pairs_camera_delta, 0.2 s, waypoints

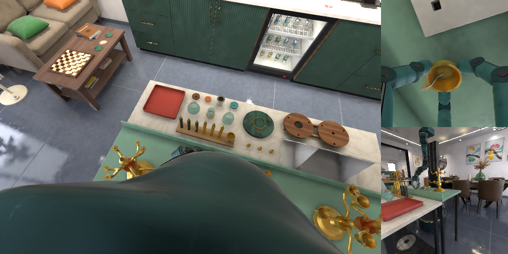R 22 201 926, 0 46 89, -91 38 -19, 40, tips 0 -28 152, 25 14 152, -25 14 152. Base. Camera 1719, 0 -46 -89

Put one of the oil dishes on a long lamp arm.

position x=-1 y=-4 z=-7 rotation rx=+0.0 ry=+0.0 rz=+0.0 grip=-15 thumb thumb_x=+0 thumb_y=+11 thumb_z=-4 index index_x=-15 index_y=-9 index_z=-7 middle middle_x=+17 middle_y=-9 middle_z=-7 | base forward=+0 left=+0 turn_left=+0.0
